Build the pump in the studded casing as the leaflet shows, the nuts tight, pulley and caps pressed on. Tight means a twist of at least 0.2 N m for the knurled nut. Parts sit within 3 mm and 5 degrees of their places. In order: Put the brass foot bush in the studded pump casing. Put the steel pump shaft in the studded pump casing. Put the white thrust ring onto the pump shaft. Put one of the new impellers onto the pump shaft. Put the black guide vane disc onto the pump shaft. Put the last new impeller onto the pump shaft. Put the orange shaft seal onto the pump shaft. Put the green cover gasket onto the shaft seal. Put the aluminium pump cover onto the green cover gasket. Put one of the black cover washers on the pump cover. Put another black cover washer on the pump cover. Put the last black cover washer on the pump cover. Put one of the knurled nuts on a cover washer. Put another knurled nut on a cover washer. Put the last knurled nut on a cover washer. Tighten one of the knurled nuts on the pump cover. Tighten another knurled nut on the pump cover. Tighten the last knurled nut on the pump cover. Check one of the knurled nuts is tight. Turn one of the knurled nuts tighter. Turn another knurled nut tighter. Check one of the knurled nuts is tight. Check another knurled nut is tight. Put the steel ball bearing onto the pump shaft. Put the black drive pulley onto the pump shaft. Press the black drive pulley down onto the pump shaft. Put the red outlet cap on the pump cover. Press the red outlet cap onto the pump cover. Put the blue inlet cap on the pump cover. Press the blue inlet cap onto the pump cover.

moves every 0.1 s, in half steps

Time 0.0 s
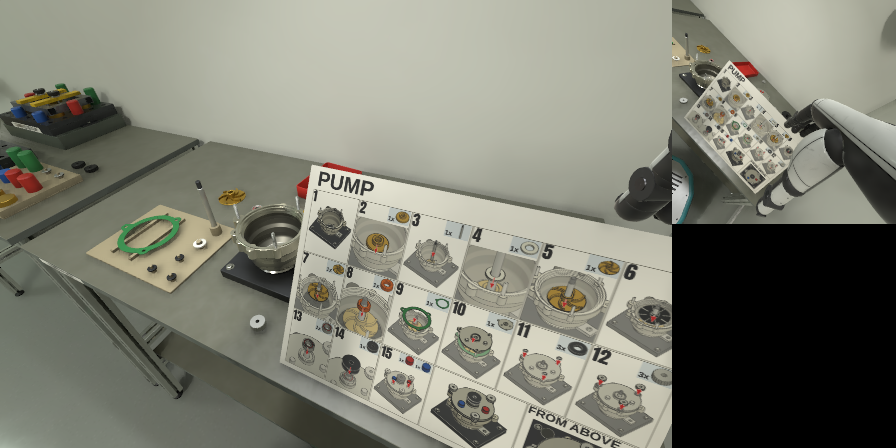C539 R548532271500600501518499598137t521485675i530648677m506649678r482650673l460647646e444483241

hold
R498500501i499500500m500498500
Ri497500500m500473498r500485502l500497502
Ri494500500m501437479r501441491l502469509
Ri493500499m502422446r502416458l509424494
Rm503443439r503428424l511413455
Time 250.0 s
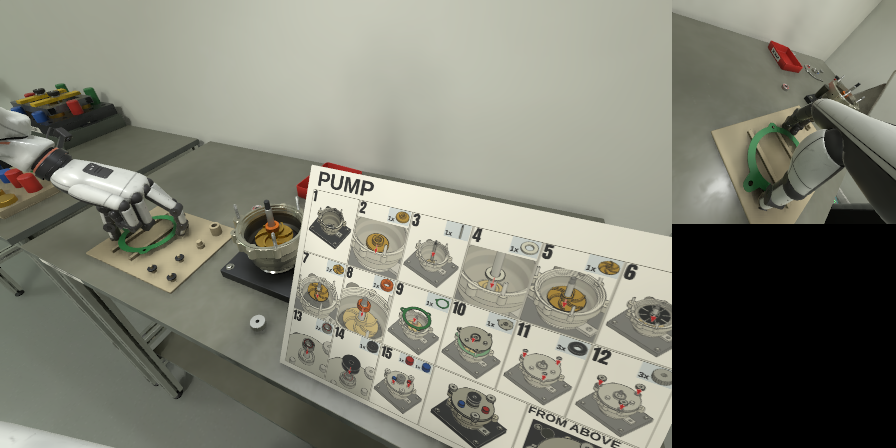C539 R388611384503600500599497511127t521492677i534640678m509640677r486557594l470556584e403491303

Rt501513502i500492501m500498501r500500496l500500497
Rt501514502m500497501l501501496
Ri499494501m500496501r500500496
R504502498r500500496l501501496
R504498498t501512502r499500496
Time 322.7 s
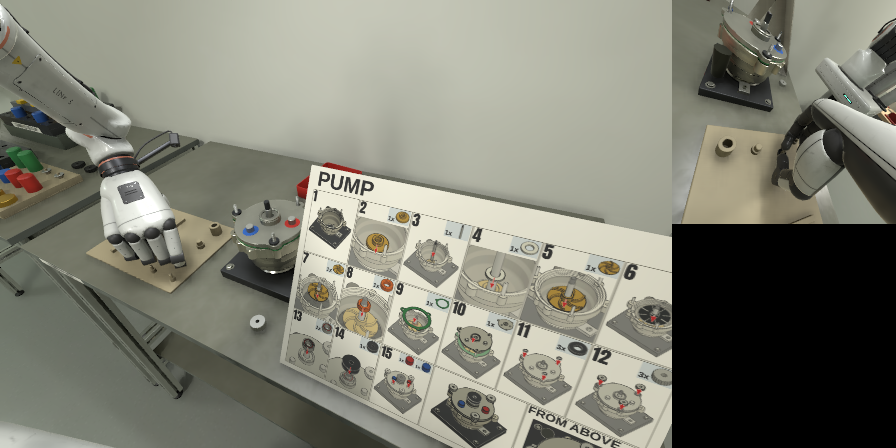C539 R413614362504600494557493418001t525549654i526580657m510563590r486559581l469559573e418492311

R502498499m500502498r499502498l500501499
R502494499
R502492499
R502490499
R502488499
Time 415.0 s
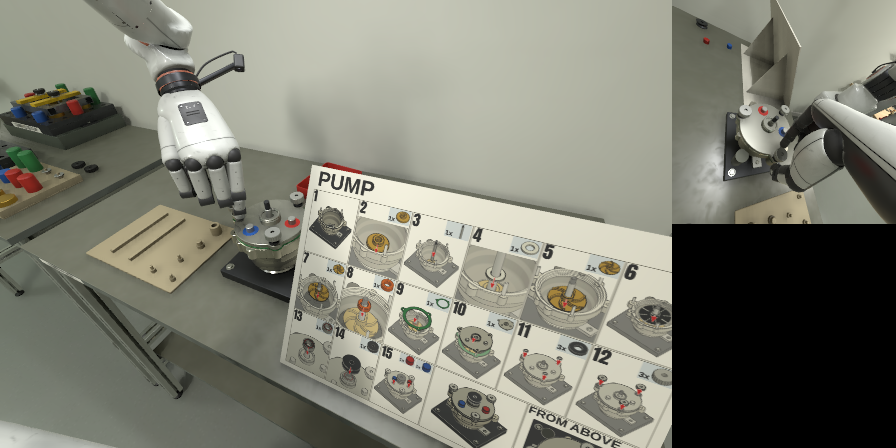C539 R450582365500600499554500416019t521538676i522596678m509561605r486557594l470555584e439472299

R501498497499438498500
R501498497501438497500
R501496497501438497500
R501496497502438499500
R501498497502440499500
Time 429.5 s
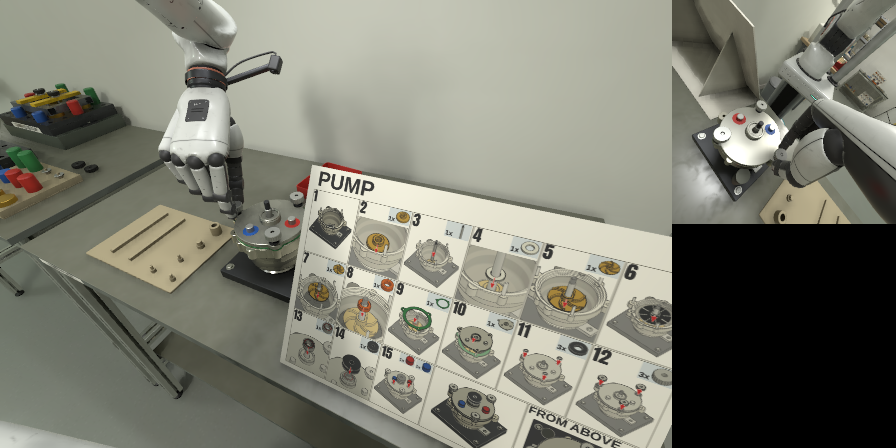C539 R449582366501600498490498401008t521546676i522587678m510564590r486560580l469559572e446477305

R501498497502556504500
R501498497502556504500
R501498497501552502500
R501498497501542502500
R501498497503530501500
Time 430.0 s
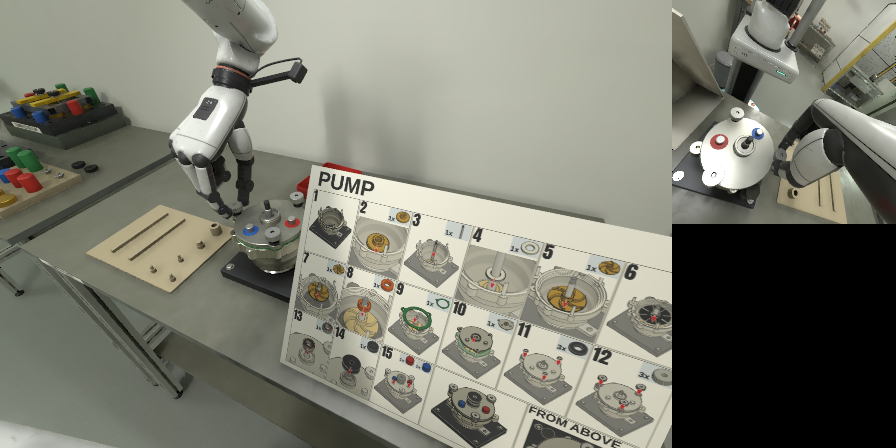C539 R449582366500600498443498418008t521546676i522586678m510564590r486560580l469559572e453476303

R501498497503514501500
hold
Rt504520494i504480493m500501499r499501499
Rt503513497i502487496
Rt502507498i501492498m500500499r500501499
Rt500502499i499498499m500499500r501500500
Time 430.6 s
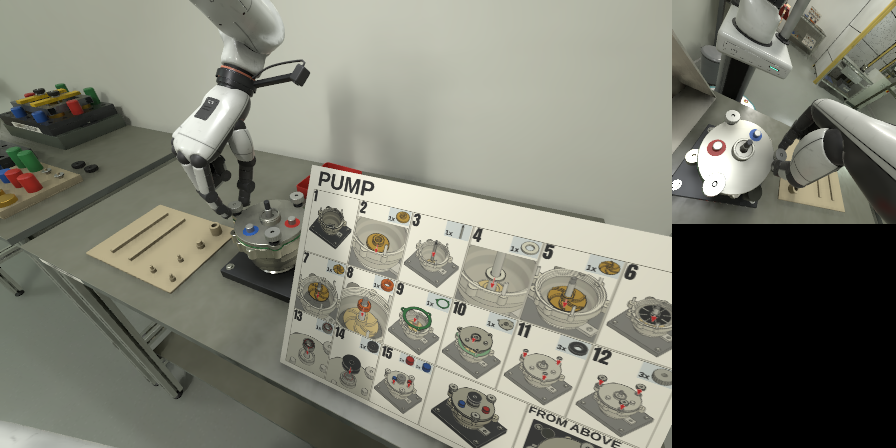C539 R449582366500600499438499421010t521545677i522587679m510564589r486561579l469559572e453475302

Rt499500500i499500500m500499501
Rt500499500i500501500
Rt500499500i500501500
Rt500498500i500502500
Rt500494499i499507499m500500503r499499502l500499502
Rt500494500i499508499m500499507r500495505l501496504
Rt501497500i500505499m499499505r499497508l501497507
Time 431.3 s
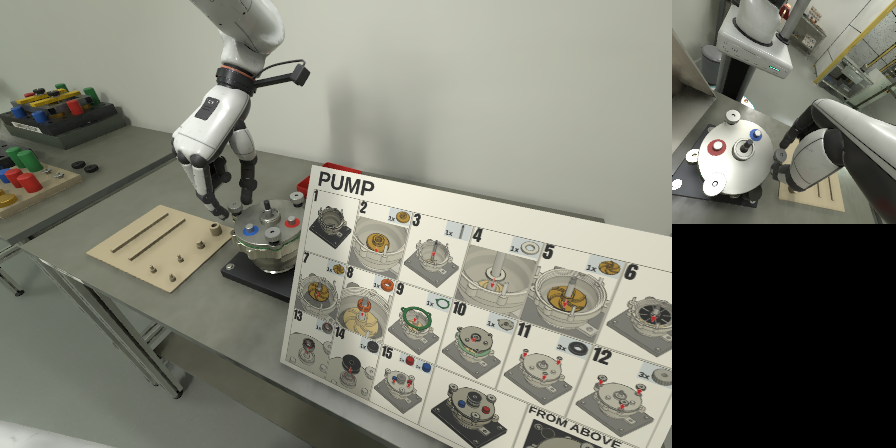C539 R449582366500600499438499421019t521538676i521594678m510563593r486559582l469558574e453475302

Ri500501500m499499509r500499505l501499504
R501498497500496500500m499499508r500500504l501500503
R501498497500484500500m500500507r500500503l500500502
R502500499500470500500
R499500498500454500500m500501503r500500503l500500502
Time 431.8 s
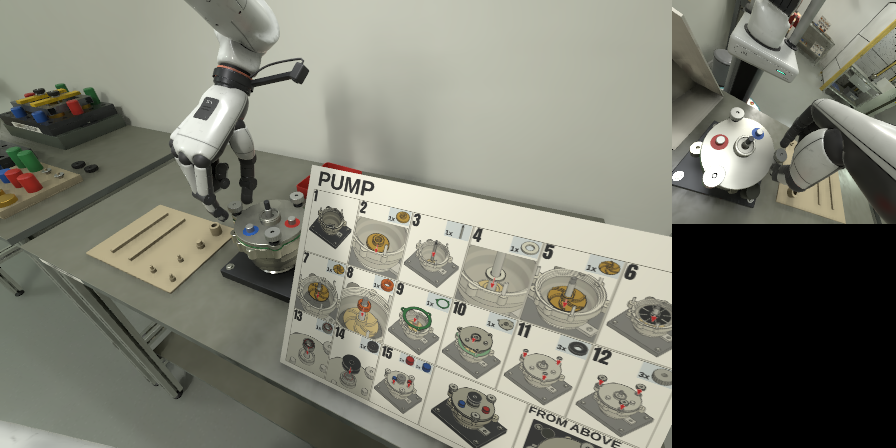C539 R450582366499600499448499414020t521538677i521596678m509562603r486557589l469556580e452476303

R499498498500442500500r500500503l500500502
R499498498500438500500r500500503l501500502
R499500498499438498500r500500503l500500503
R499500498498438496500
R499500498499438498500l500500502
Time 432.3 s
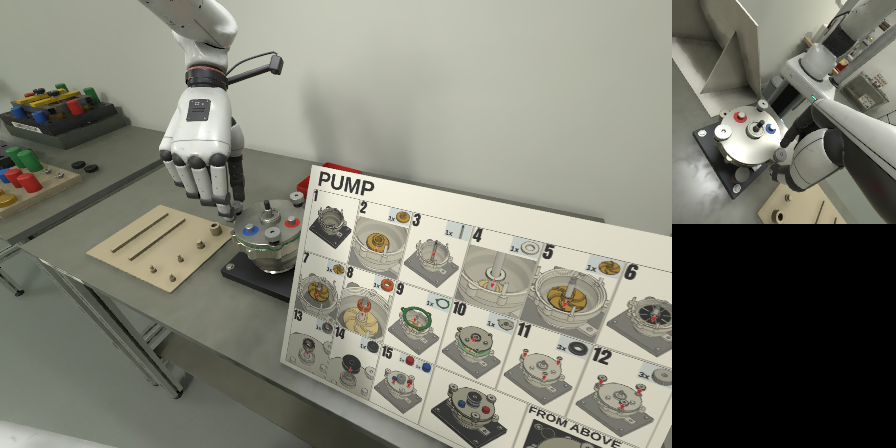C539 R449582366499600499504499400020t521538677i521596678m509562605r486557594l469556584e445476304

R501500497499438498500
R500498496499438498500
R500498496501438497500
R501498497501438497500
R501498497499438498500
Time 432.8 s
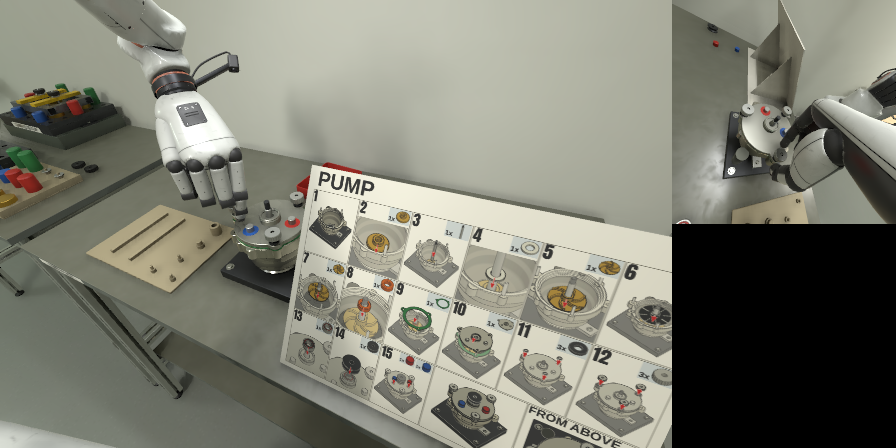C539 R450582365500600499560499420020t521538677i521596678m509562605r486557594l470556585e438471298

R501498497499440498500
R501498497502438499500
R502498499502440499500
R501498497502440499500
R501498497500438500500
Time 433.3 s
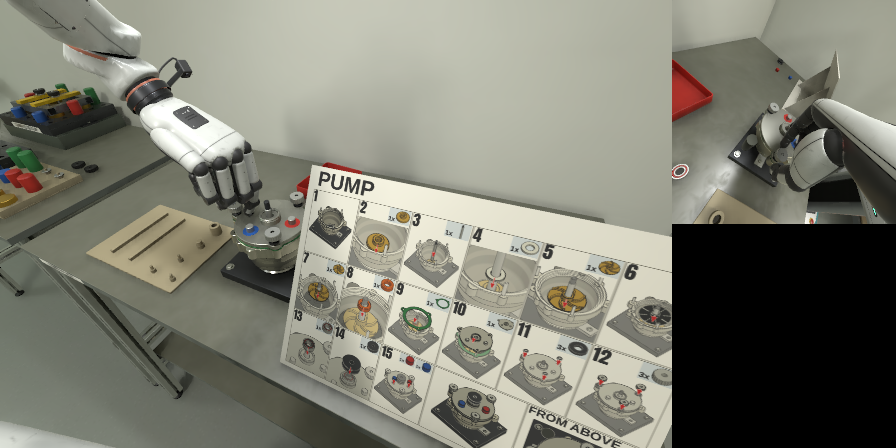C539 R450582365501600499594499467020t521538677i521596678m509562605r486557594l470556585e435463286

R501496497502438499500
R501496497502438499500
R501496497502440499500
R501498497502440499500
R502498495500438500500
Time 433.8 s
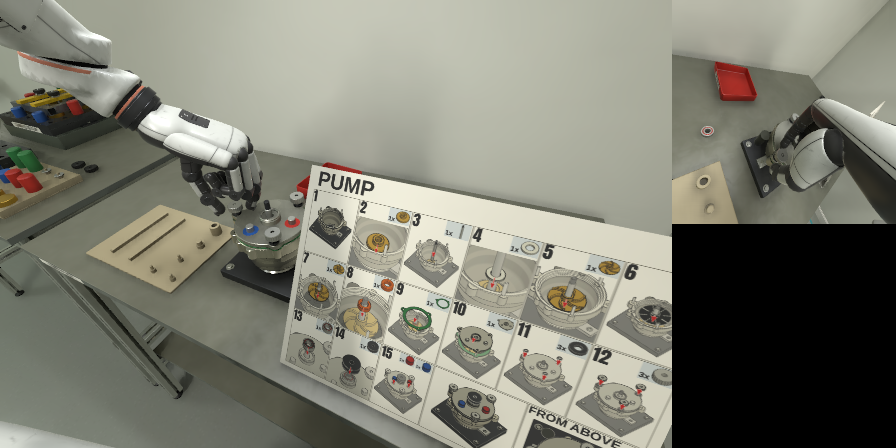C539 R450582366501600500597499526020t521538677i521595678m509562605r486557594l470556585e438456272

R502496495501438502500
R501496497503440501500
R504498498503440501500
R501498497503440501500
R501496497503444501500
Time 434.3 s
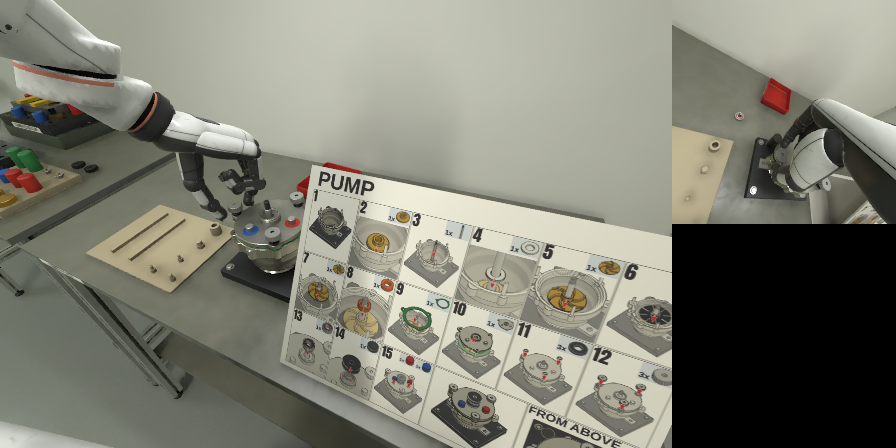C539 R451582366502600500565499576020t521538677i521595678m509562605r486557594l470556585e442452259

R502496499501456502500
R504496498502470504500
R504498498504486503500
R502498499503496501500
hold
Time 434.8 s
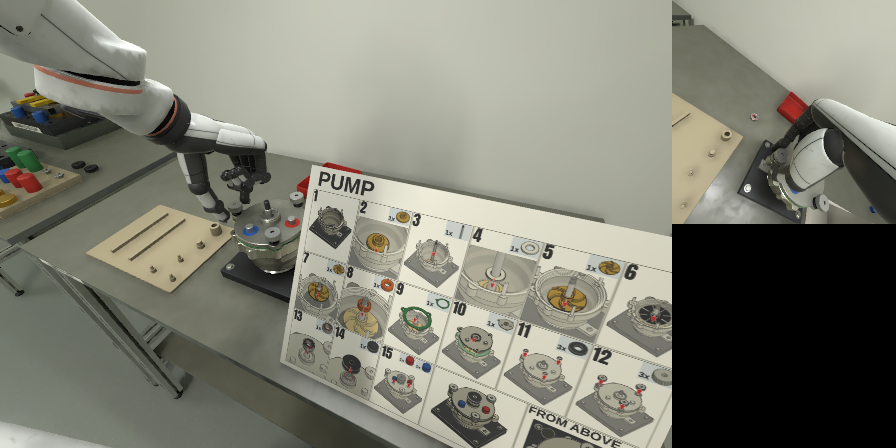C539 R451582366501600501544499590020t521538677i521595678m509562605r486557594l470556585e444451254

Rt500504500i500496500
Rt500505500i500495500
Ri500495500
Rt500504500i501495500
Rt500504500i501495500
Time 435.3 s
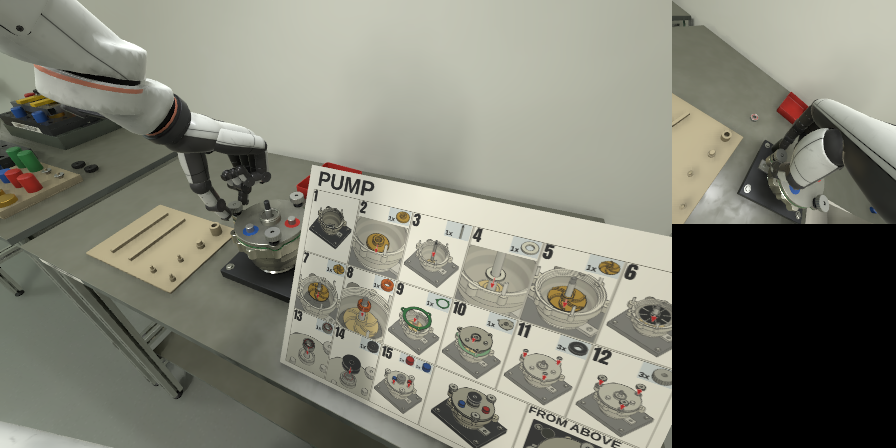C539 R451581366501600501544498590012t522543677i522590678m509562605r486557594l470556585e444451254

Rt500499500i501495500
Rt500505498i501494498m500500499r500500499l500500499
Rt501515495i502486495m500500496r500500496l501500496
Rt502525493i503478492m500499495
Rt502524493i504478492m500500495r500500496l501501496
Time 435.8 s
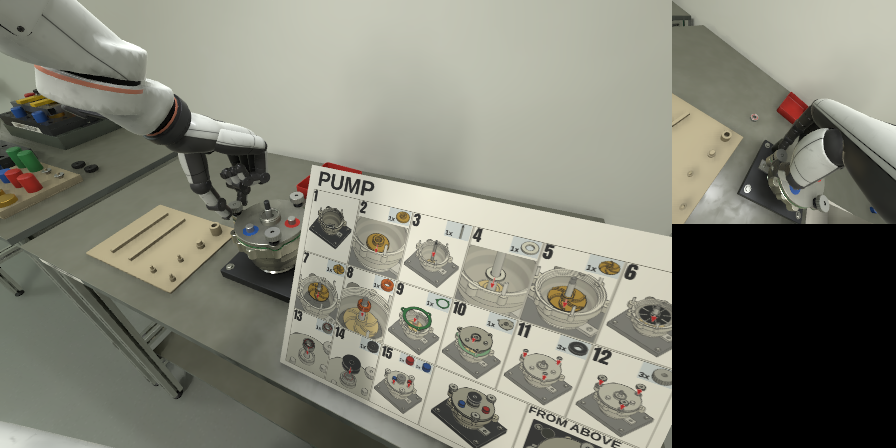C539 R451582366501600501544498590008t522545676i522587678m509562601r486557590l470556581e444451255

R501498497500504500500i504478492m500500495r500500496l501501496
R501498497500516500500m500500496r500500496
R502498499500528500500t501516495i502484495m500500496r500501496l500501497
R502498499500542500500t502518495i502481494m500500496r500501496l500500497
R501498497500554500500t503521493i503479493m500500496r500501496l500501497
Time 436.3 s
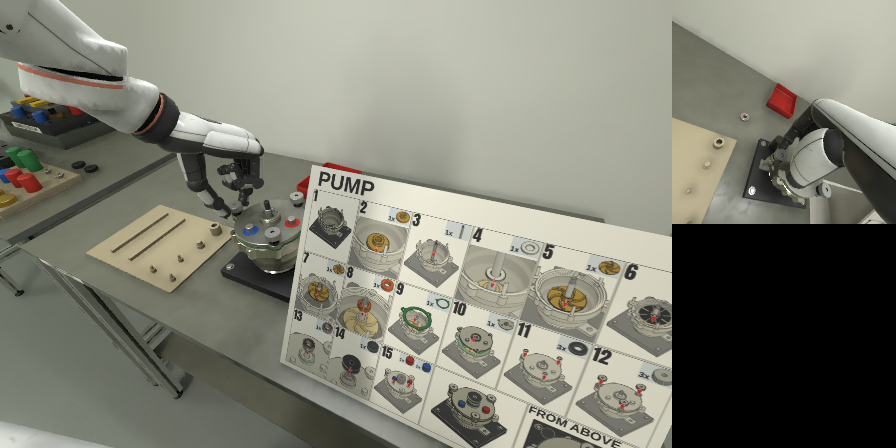C539 R451581366500600502566499575008t521545676i523587678m509562594r486558584l470557576e443452257

R501498497499558498500t503523493i503477492m500500496r499501496l500501497
R501500497497558499500m500501496
R501500497498556501500r499502498l499501498
R501498497498556501500m500502498r500502498
R501498497497558499500
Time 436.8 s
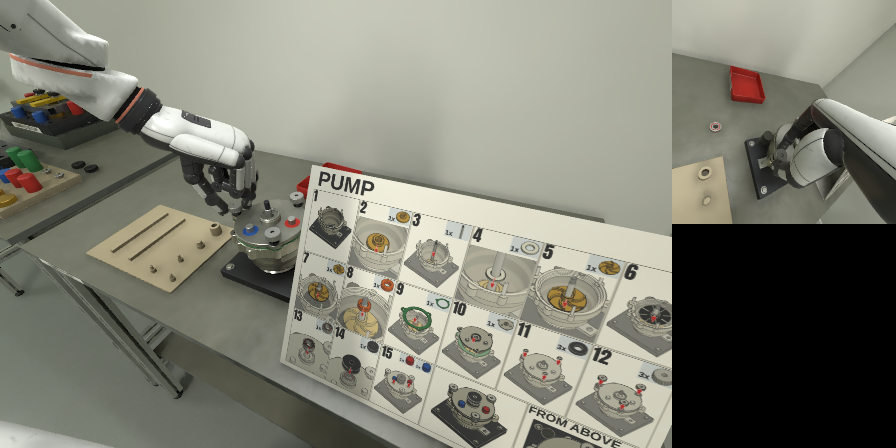C539 R450582365501600501596499528009t522546676i523587678m509564590r486560580l469559573e439455269

R501500497497556499500r500502498
R503498496498556501500
R503498496498558501500
R501498497498558501500
R501498497498556501500
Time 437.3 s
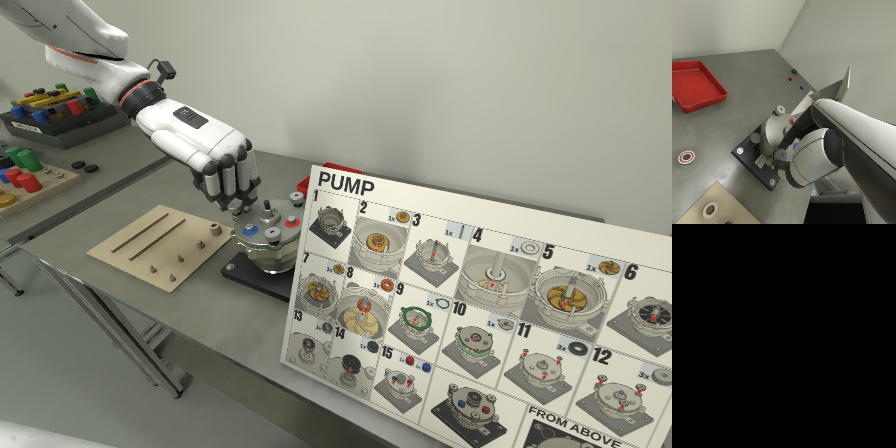C539 R450582365501600500596499473009t522546676i522587678m509564589r486561579l469559572e436461283

R501498497498556501500
R501498497500556500500
R499498498500558500500
R499498498498558501500
R501498497499556503500
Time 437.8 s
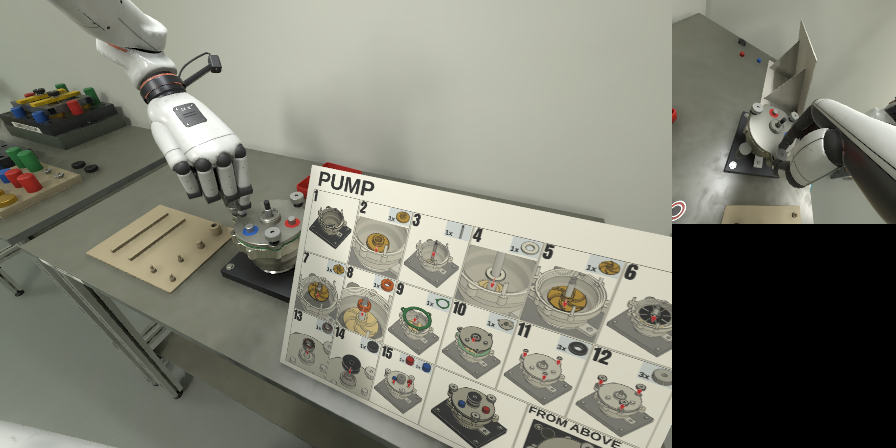C539 R450582365502600499567498426009t522546676i522587678m509564589r486561579l469559572e436469295

R501498497501556502500
R499498498501556502500
R499498498499556503500
R499498498499558503500
R499498498501558502500
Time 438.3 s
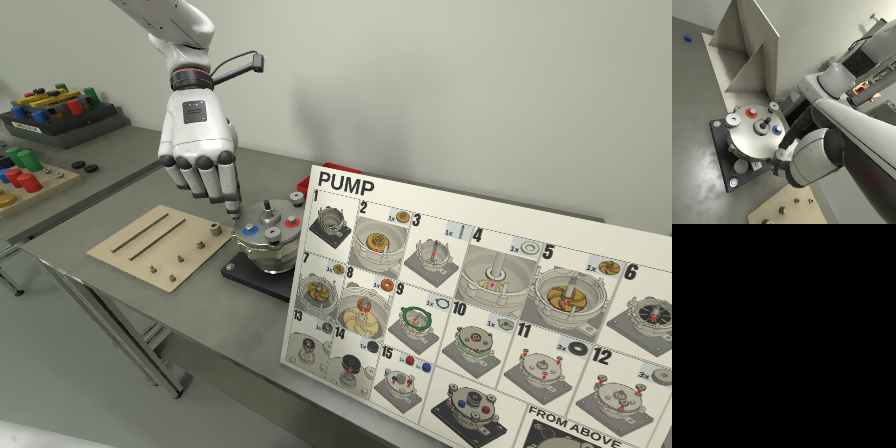C539 R450582365501600499517498402009t522546676i522587678m509564589r486561579l469559572e442475303

R499498498501556502500
R499498498501556502500
R501498497501558502500
R501498497501556502500
R501498497501556502500
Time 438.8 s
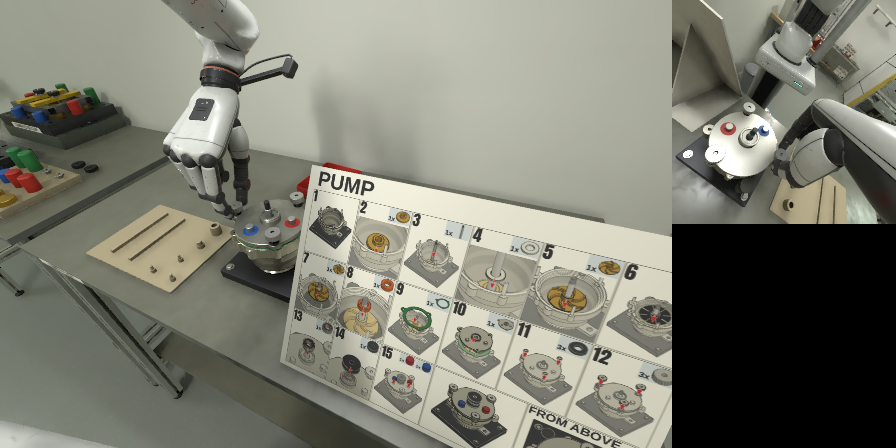C539 R450582366501600498463498407009t522546676i522587678m509564589r486561579l469559572e449477305

R501498497502554504500
R501498497504542503500
R499498498503528501500
R499498498501514502500
hold
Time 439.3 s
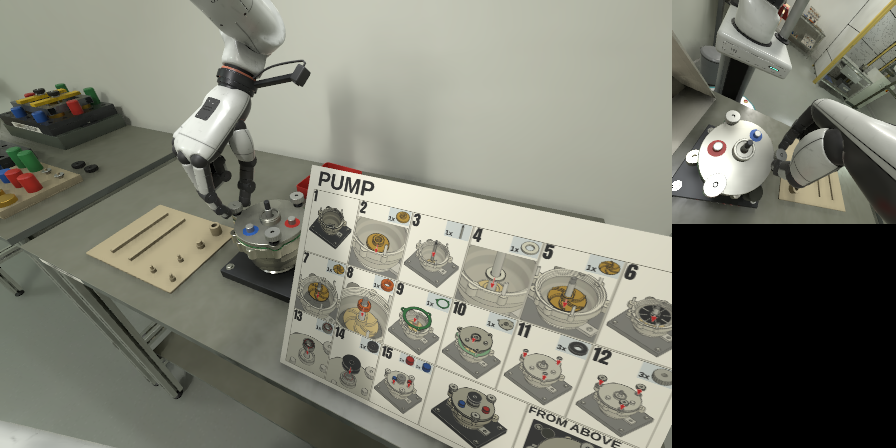C539 R450582366499600498437498422009t522546676i522587678m509564589r486561579l469559572e453475302

hold
Rt502515495i502485495
Rt500504499i500496499
Rt500499500i500501500
Rt500499500i500502500
Rt500499500i500502500
Rt500498500i500502500
Rt500495500i500505500m500500503r500499502l500499502
Rt499494500i499505500m500498509r500495505l501496504
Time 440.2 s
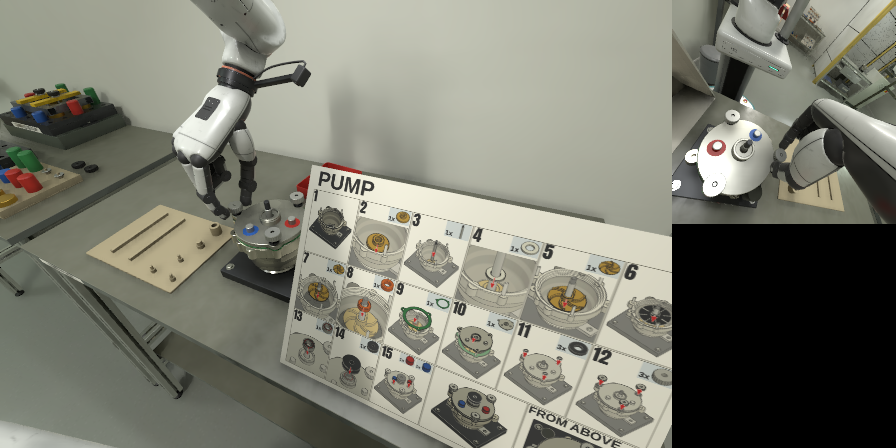C539 R449582366499600499438498422015t522541677i522591678m509564590r486561579l469559573e454475302

Rt499496500m500499506r500497509l501497507
Rm500498509r500499505l501499504
R502498499500496500500m500499507r500500504l501500503
R501498497500484500500m500499507r500500503l501500502
R501498497502468499500
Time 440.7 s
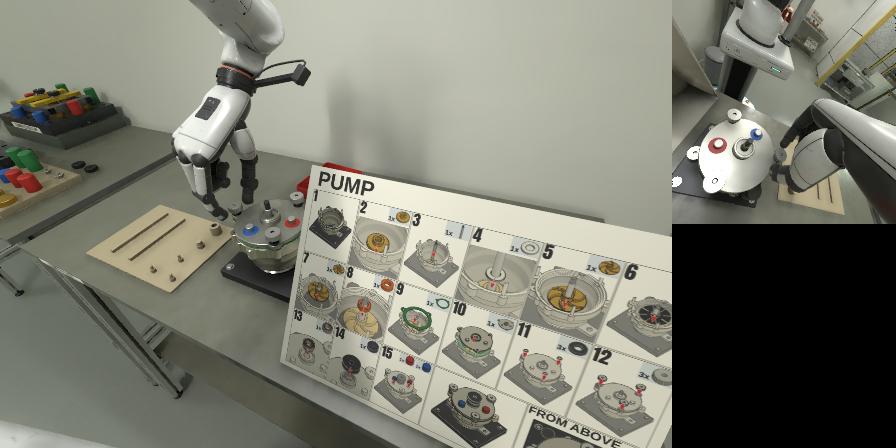C539 R449582366499600499442498418020t521537677i521595678m509561602r486557588l470556579e453475302

R501500497502454499500m499500503r500500503l500500502
R499500498500442500500r500500503l500500503
R499500498499438498500r500500503
R499498498499438498500m500501501r500500503l500500503
R501498497499438498500
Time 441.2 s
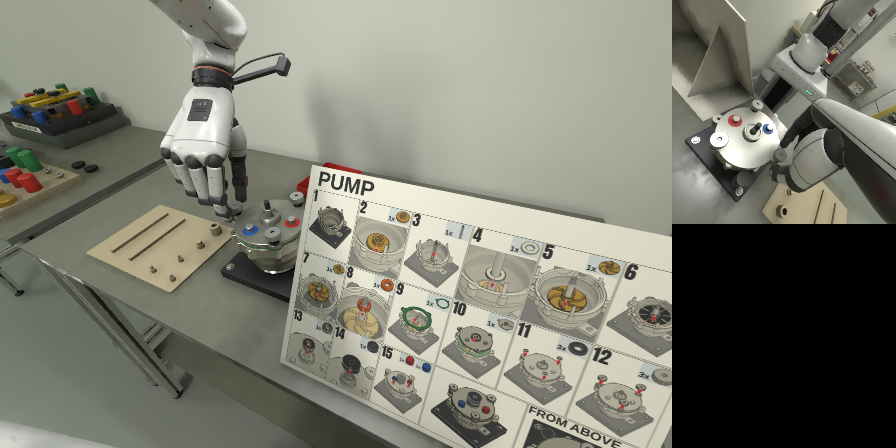C539 R449581366499600500491500400020t521537677i522595678m509561605r486557593l470556583e446476304

R501498497498438496500
R499498498498438496500
R499498498499438498500
R501498497499436498500
R501500497501438497500
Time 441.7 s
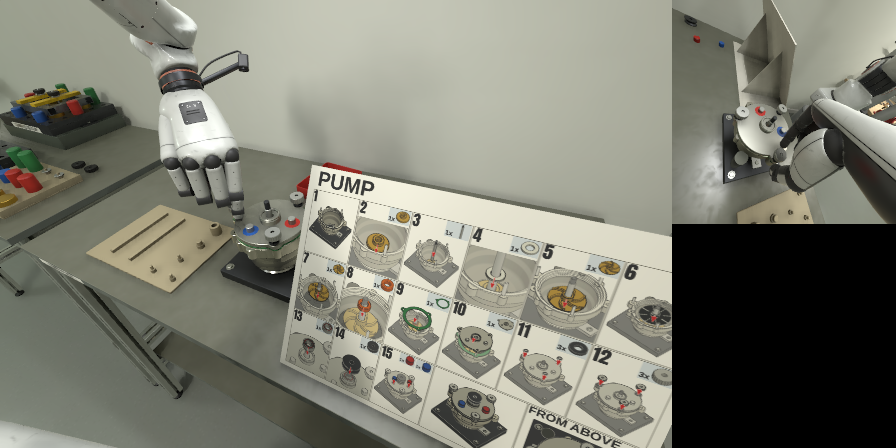C539 R450581365500600499550499413020t521537677i522595678m509562606r486557594l469556584e439472299

R501498497502440499500
R501498497500438500500
R501498497499438498500
R501498497501438497500
R501498497502438499500
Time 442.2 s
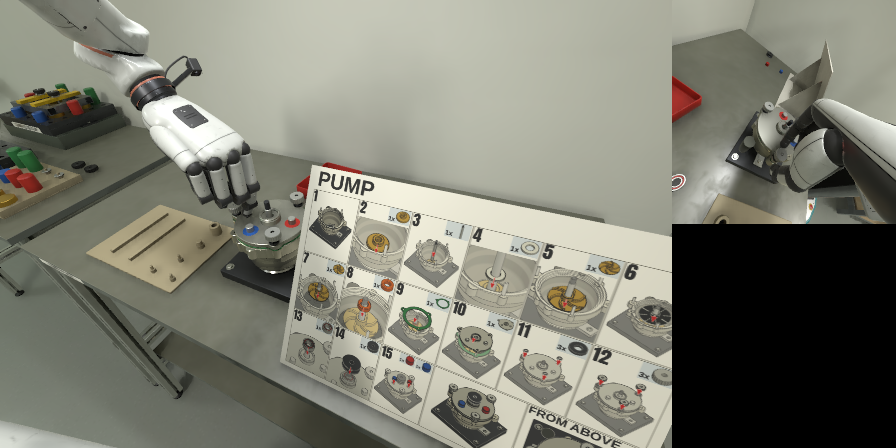C539 R450582365501600499590499456020t521537677i522595678m509562606r486557594l469556584e435465289

R501498497502438499500
R501496497502440499500
R500496496502440499500
R501496497502438499500
R501498497500438500500
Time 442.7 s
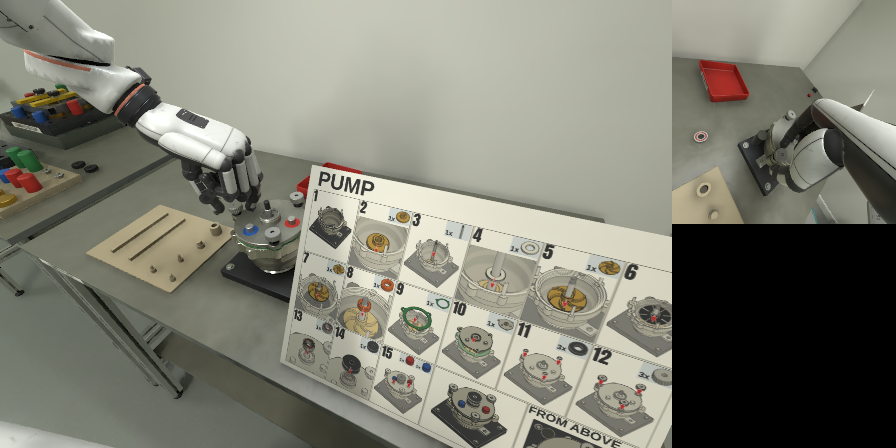C539 R450582365501600500599499514020t521537677i522595678m509562606r486557594l469556584e437457275

R501498497501438502500
R501496497503438501500
R502496495503438501500
R503498496503440501500
R503498496503438501500
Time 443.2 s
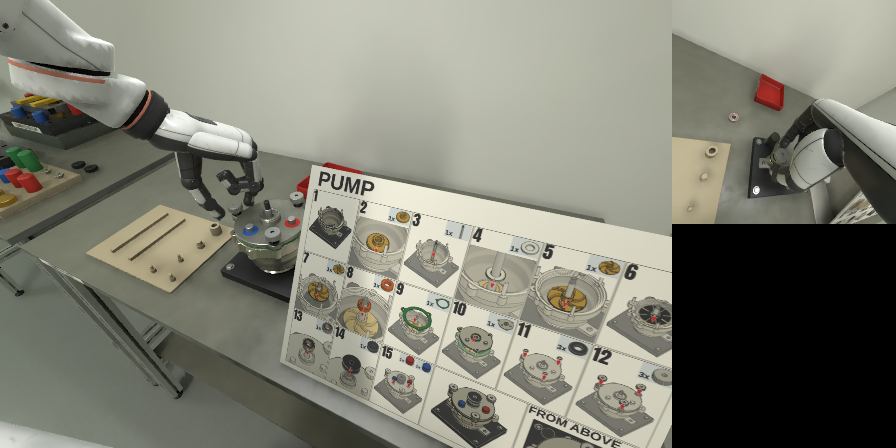C539 R450582366501600500574499568020t521537677i522595678m509562606r486557594l469556584e442452261

R503498496503442501500
R503498496503456501500
R502496499501470502500
R502496499501486502500
hold
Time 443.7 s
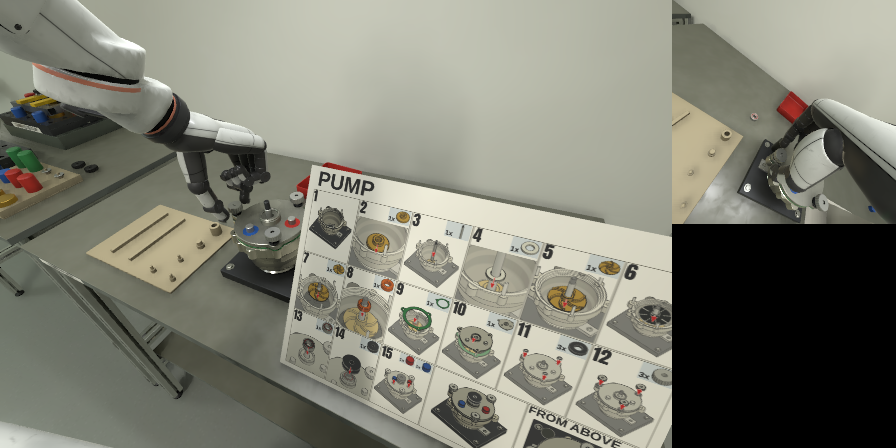C539 R451581366501600501544499590020t521537677i522595678m509562606r486557594l469556584e444451254

hold
Rt500504500i500496500
Rt500505500i500495500
Ri500495500
Rt500504500i500495500
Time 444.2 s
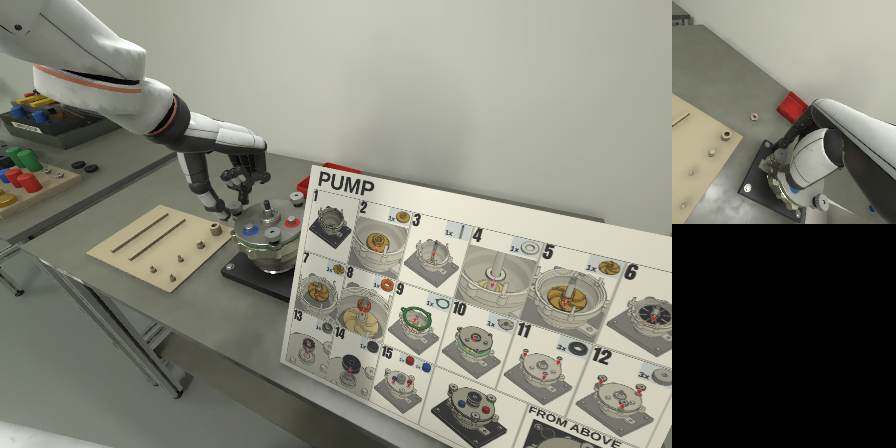C539 R451581366500600501544499590015t522541677i522592678m509562606r486557594l469556584e444451254

Rt500504500i500495500
Ri500494500
Rt500501500i500500499
Rt500506498i501492497m500500499r500500499l501500499
Rt501516495i503483494m500499495r500500496l501501496
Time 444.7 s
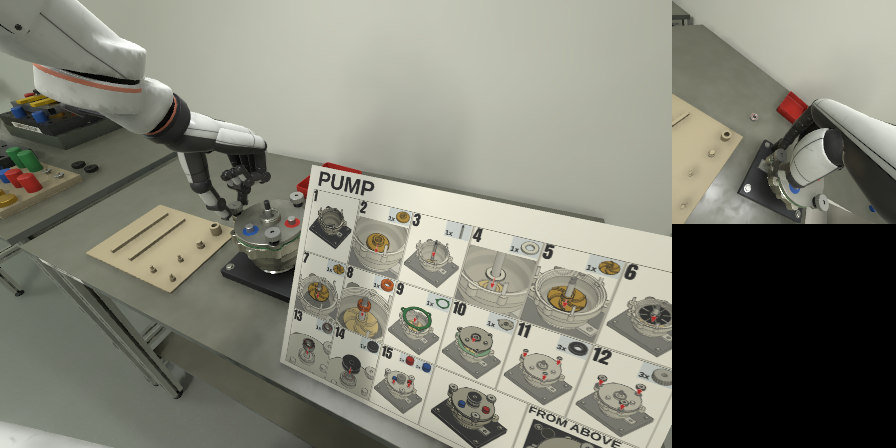C539 R451581366500600501544499590010t522544677i522589678m509562606r486557594l470556584e444451254

Rt502524492i504475491m500499495
R502498499500504500500i504475492m500500495r500500496l501501496
R501498497500514500500m500500495r500500496l501501497
R501498497500528500500r500500496l500501497
R501500497500544500500m500500496r500501496l500500497
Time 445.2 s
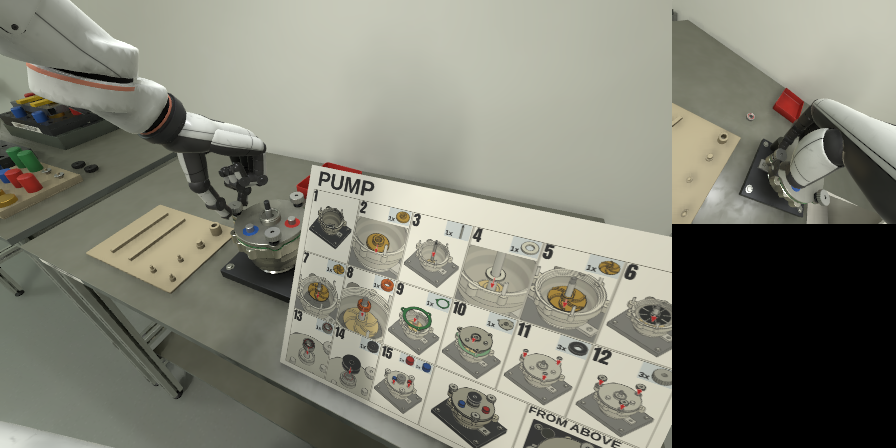C539 R451581366500600501554499584008t522546676i523587678m509562598r486557587l470557578e444451256

R502500499500554500500m500500496r500501496l500500497
R500500500500558500500m500500496r500501496l500501497
R500500500499558498500m500500496r500501496l500501497
R500500500497556499500m500500496r499501497l500501497
R501498497498556501500
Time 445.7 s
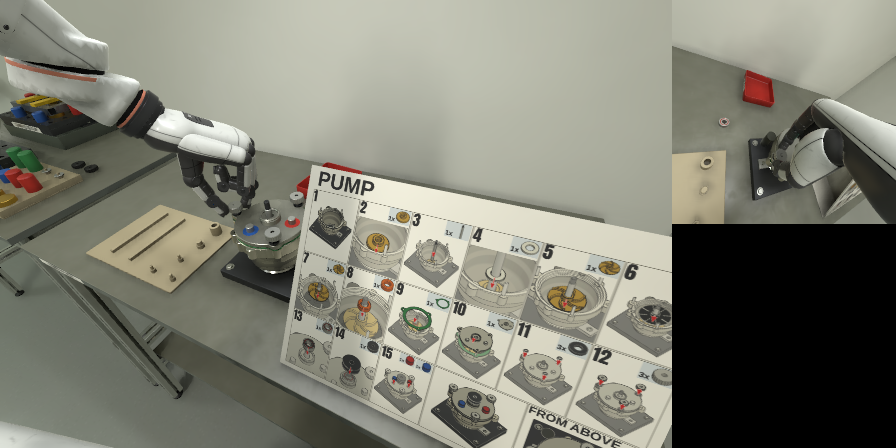C539 R451581365501600501590498544008t521545676i523587678m509562592r486559581l470558574e439454266

R501498497498558501500t503523492m500501497r499502498l500501499
R500500500497558499500
R500500500497558499500
R500500500498556501500
R500500500498556501500
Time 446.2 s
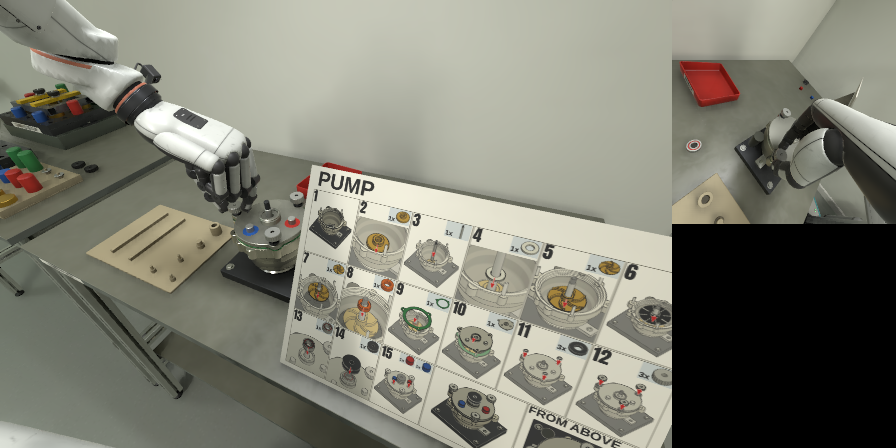C539 R450582365502600500599498490008t522546676i523587678m509563589r485560580l469559572e436460280

R499500498498558501500
R501500497499558503500
R501500497501556502500
R502500499500556500500
R500498500499556503500
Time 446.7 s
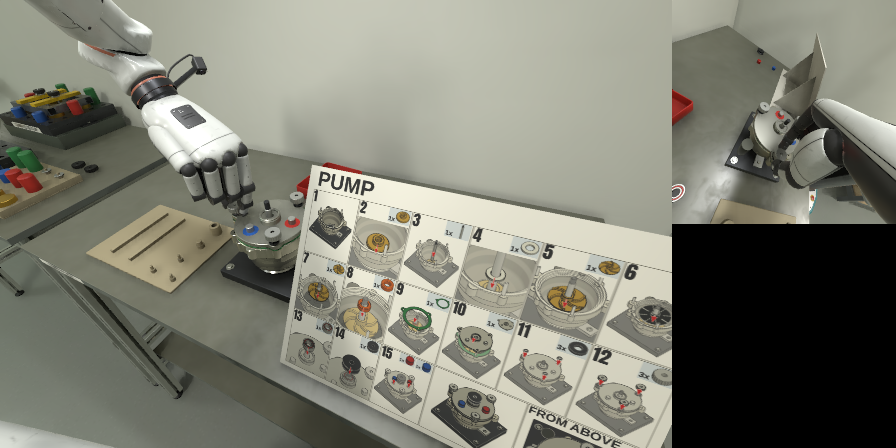C539 R450582365502600500579498439008t522546676i523587678m509563589r485560580l469559572e436467293

R502498499499558503500
R502498499499558503500
R502498499501556502500
R502498499501556502500
R502498499501558502500
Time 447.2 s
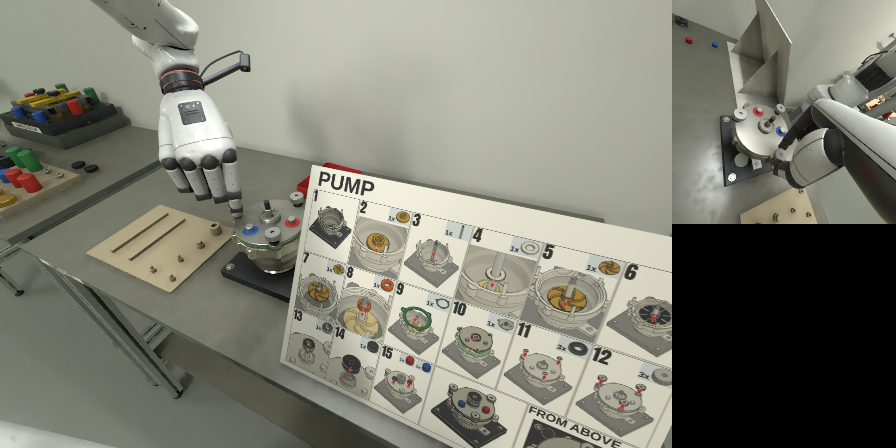C539 R449582365501600499534498406008t522546676i523587678m509563589r485560580l469559572e440474302

R502498499501558502500
R502498499501556502500
R502498499501556502500
R501498497501556502500
R501498497504558503500
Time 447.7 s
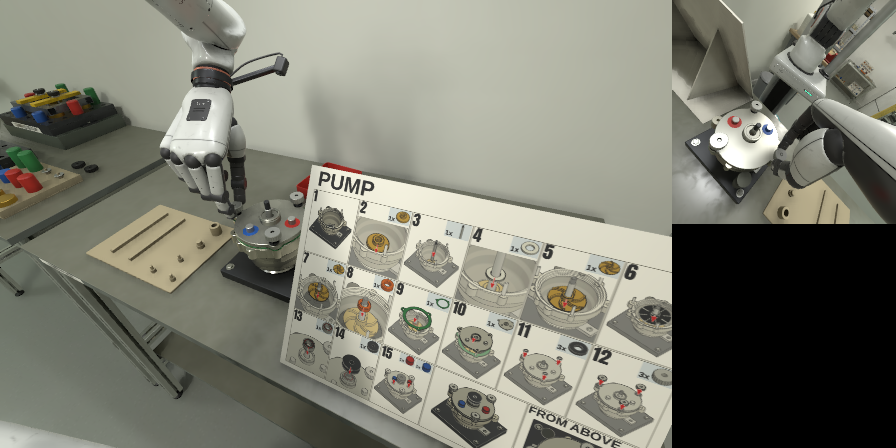C539 R449582366501600498479498402008t522546676i523587678m509563589r485560580l469559572e447477305

R501498497504558503500
R503498496501554502500
R501498497501542502500
R501498497503528501500
R501498497503512501500
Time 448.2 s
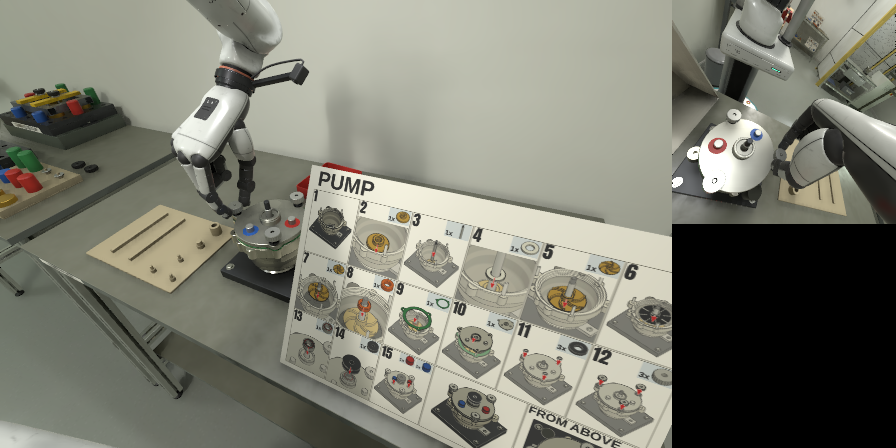C539 R449582366500600498439499421008t523546676i523587678m509563589r485560580l469559572e453475302

Rt501522493i503477491m500501500r500501499
R501498497501500502500t501514496i502485495m500501499l500500499
Rt500509498i501490497
Rt500506498i501494498
Rt500502500i500498500m500500501l500500501
Rt500500499i500501500m500499501
Rt500499500
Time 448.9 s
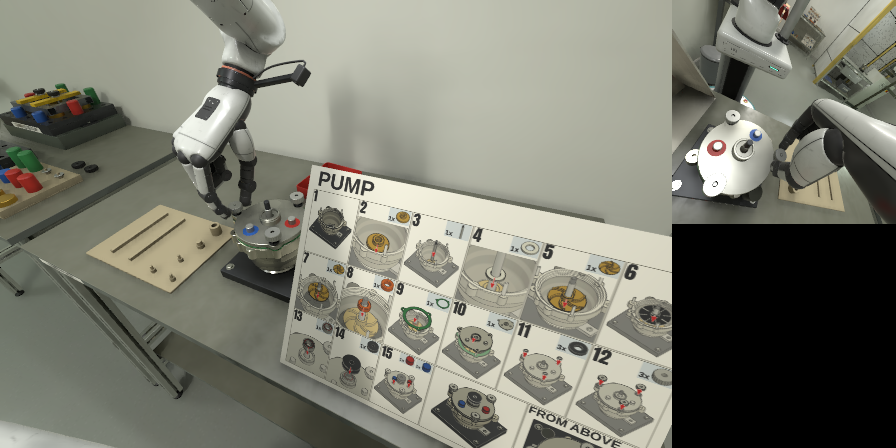C539 R449582366499600499438498422011t523544676i522588678m509563589r486561579l468560572e453475302

Rt500499500i500501500
Rt500498500i500502500l501500500
Rt500495500i500506500m500500503r500498503l501498503
R502498499t499495500m500496506r500496505l501499504
Ri499504500m500499510r500497509l501497507
Rm500500506r500499505l501499504
